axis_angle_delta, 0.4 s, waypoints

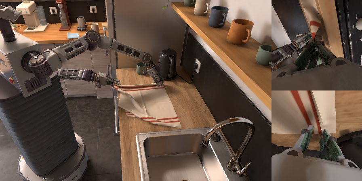R 720 -642 35, 20 -49 -85, 93 38 0, 32. L 503 -390 38, 57 -78 -25, -15 20 -97, 2. Camera -359 -1255 898, 62 49 -61, 63 -78 1

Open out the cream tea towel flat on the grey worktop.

right position: -4.2 0.5 6.0; rotation: 0.59 0.24 -0.77 0.5
left position: 0.0 0.0 0.0; rotation: 0.15 -0.53 -0.84 0.3; gripper: 0.0
